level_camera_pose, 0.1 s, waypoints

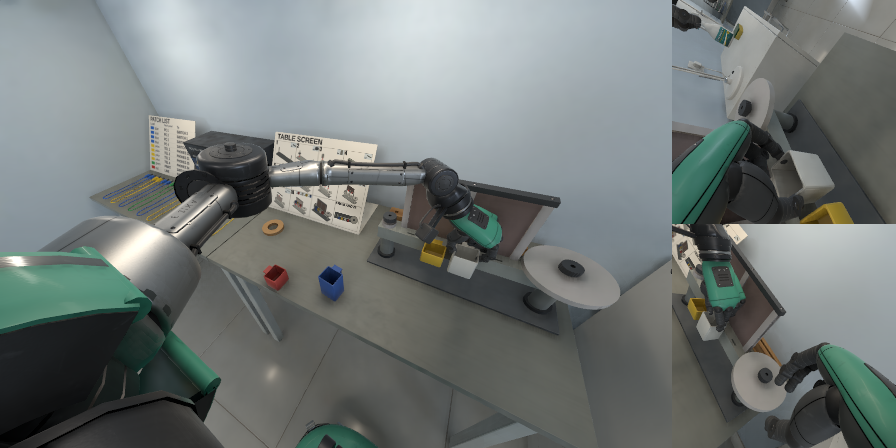R 434 265 151, 0 98 17, -3 -17 98, 35, tips 15 22 125, 24 72 126, 6 72 125, -10 40 66, -21 39 59. L 264 401 336, 12 96 26, -86 -3 51, 25, tips 15 -20 124, 15 -74 126, 6 -45 64, -10 -43 56, -21 -42 51. Base. Head 32 34. Camera 548, -5 65 75, 100 8 0
R609566288500598517497483598035t500500500i500500500m500500500r500500500l500500500 L566600334512596526414497551025t500500500i500500500m500500500r500500500l500500500 B500500500 E500500

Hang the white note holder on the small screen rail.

R608566288500598517497483598035 L566600334512596526414497551010t500493499i500508499l500501500 E498500
